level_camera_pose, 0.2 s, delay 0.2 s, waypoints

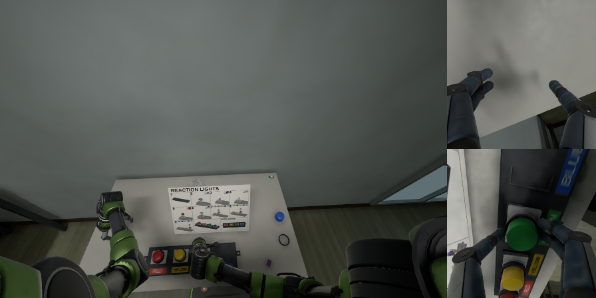R -104 972 152, 1 100 0, 31 0 -95, 53, tips 0 -35 145, 12 35 147, -12 34 146. L -535 923 253, 0 100 0, -56 0 -83, 93, tips 0 55 145, 12 -55 147, -12 -54 146. Base. Camera 1025, 0 75 66, 100 0 0
R474743288501600500531500405053t500500500i500500500m500500500 L366731313500600500444500417093t500500500i500500500m500500500 B500500500

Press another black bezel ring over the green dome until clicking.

R474743288500600500531500405060t500496500i500504500m500505500 L366731313500600500444500417094i500499500 B500500499
